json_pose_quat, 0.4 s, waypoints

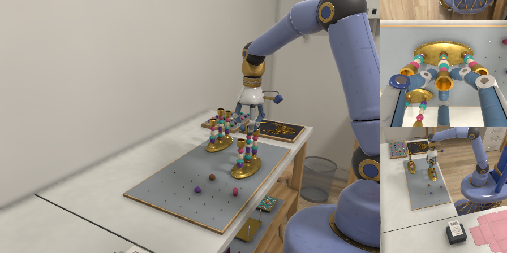R 443 -222 979, 0 0 -100, 51 86 0, 25, tips 0 -20 147, 18 11 147, -17 10 147. Base. Camera 92 715 1330, 50 -80 -33, -85 -53 0
{"arm": {"position": [0.443, -0.222, 0.979], "rotation": [0.000, 0.262, 0.965, 0.001], "gripper": 0.025, "thumb": [0.000, -0.020, 0.147], "index": [0.018, 0.011, 0.147], "middle": [-0.017, 0.010, 0.147]}, "base": [0.000, 0.000, 0.000]}

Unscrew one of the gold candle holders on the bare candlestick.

{"arm": {"position": [0.443, -0.222, 0.980], "rotation": [0.000, 0.237, 0.972, 0.001], "gripper": 0.009, "thumb": [0.000, -0.014, 0.144], "index": [0.010, 0.006, 0.143], "middle": [-0.010, 0.006, 0.143]}}
